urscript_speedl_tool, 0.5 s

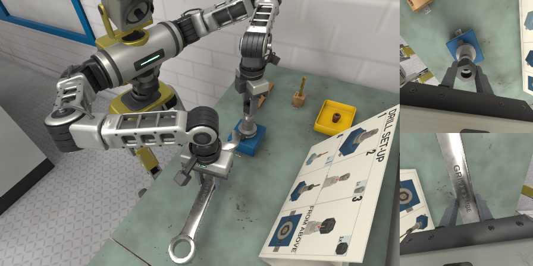R -27 563 338, 0 100 -1, -93 0 37, 37. L 107 542 589, 0 100 0, 35 0 -94, 36. Base. Camera 713, -7 74 67, 100 9 0

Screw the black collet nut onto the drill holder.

speedl(in_tool([0.000, 0.000, 0.000, 0.00, 0.00, 0.00]), a=5) # right
rq_move(191) # right
speedl(in_tool([0.000, -0.003, 0.022, 0.00, 0.00, 0.00]), a=5) # left
rq_move(196) # left
set_base([0.000, 0.000, 0.000])
